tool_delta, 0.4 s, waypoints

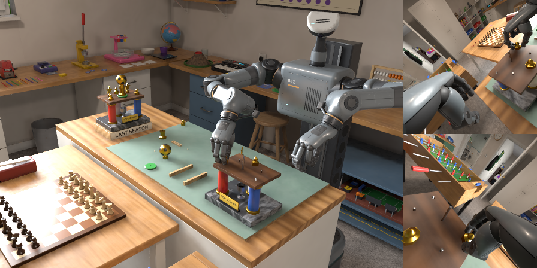R 96 621 1189, 2 100 -4, -50 -3 -87, 17, tips 16 29 123, 25 63 124, 6 62 124, -14 43 57. L 336 547 1020, 0 100 0, 89 0 47, 35, tips 17 -21 123, 26 -72 124, 6 -72 124, -13 -40 66. Base. Camera 799, 1 40 91, 100 -2 0

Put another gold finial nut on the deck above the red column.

R502500500496497597485t502516495i499488496m500493497r500500500 L501500500500500500499t500500500i500500501m500499500r500500499 B500500500
